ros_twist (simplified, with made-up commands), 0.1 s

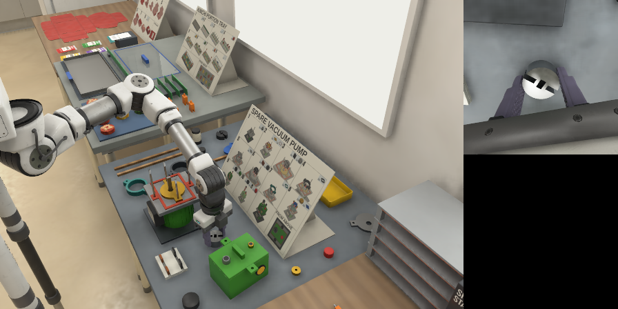R 639 -176 21, 0 0 -100, 96 27 0, 47. Base. Camera 314 -945 953, 36 71 -60, 88 -48 -3

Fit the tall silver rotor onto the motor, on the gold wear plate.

twist: {linear: {x: 0.003, y: -0.004, z: 0.040}, angular: {x: 0.00, y: 0.00, z: -0.04}}
gripper: {position: 0.037}
cmd_vel: {linear: {x: 0.000, y: 0.000}, angular: {z: 0.00}}
